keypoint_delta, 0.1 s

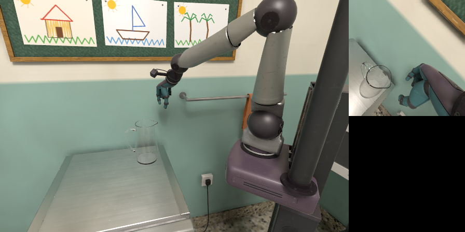R -55 264 854, -4 100 5, -51 -6 86, 28, tips 15 17 124, 15 76 126, 6 43 74, -10 40 66, -22 40 59. Camera 576, 0 36 93, 100 -1 0

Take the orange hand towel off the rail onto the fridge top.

R559474516501500502512502498t500506500i500493499m500500500r500500501l500499500
